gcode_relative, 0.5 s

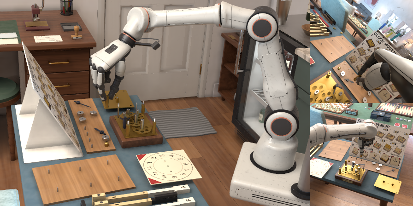R 659 174 154, 4 4 -100, 57 82 6, 0, tips 21 50 176, 23 79 179, 9 64 89, -15 61 79, -31 60 72. Base. Camera 71 1614 913, 25 -86 -45, -95 -31 7

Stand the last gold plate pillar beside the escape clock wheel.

G91 G1 X-16.4 Y-58.0 Z-0.6 A0.2 B-0.3 C13.1 S0.0
M100 (thumb) 1.8 0.4 -0.9
